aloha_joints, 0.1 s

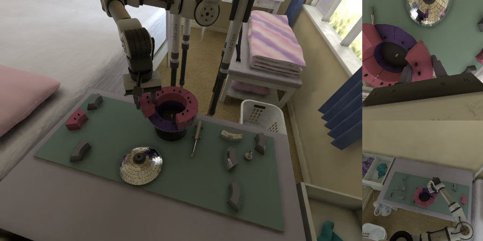R joints 71 100 -92 114 -81 85 12, 675 -109 172, -2 0 -100, 51 -86 -1, 44. Torso joints 648. Base. Camera 1069 97 604, -63 -12 -76, -26 96 7
[1.236, 1.738, -1.608, 1.983, -1.420, 1.485, 0.204, 0.40, 0.648, 0.000, 0.000, 0.000]

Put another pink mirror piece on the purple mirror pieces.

[1.231, 1.732, -1.616, 2.007, -1.429, 1.477, 0.233, 0.38, 0.648, 0.000, 0.000, 0.000]
